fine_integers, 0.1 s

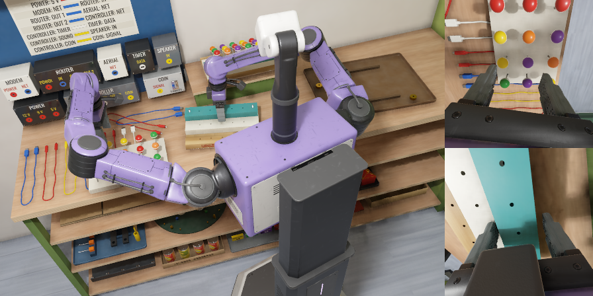R 541 -37 67, 0 0 -100, 89 -46 0, 72. L 561 400 170, 0 0 -100, -90 44 0, 66. Base. Camera -591 426 1159, 64 -25 -73, -46 -89 -9
54080,-3666,6721,-26769,-16359,19,7186,56066,39961,17013,16620,-26645,38,6600,0,0,0

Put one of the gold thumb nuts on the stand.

54093,-3653,9506,-26775,-16357,-7,7186,56054,39940,17041,16622,-26648,39,6600,0,1,-1
